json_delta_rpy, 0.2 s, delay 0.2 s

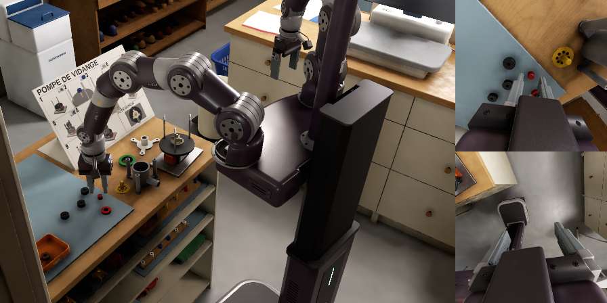R 278 -305 310, 0 0 -100, 0 -100 0, 94. L 472 350 52, 0 -1 -100, -71 -71 1, 32. Base. Camera -576 998 1159, 50 -61 -62, -74 -67 6

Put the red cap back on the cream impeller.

{"left": {"position": {"x": 0.4, "y": -0.4, "z": 0.0}}}
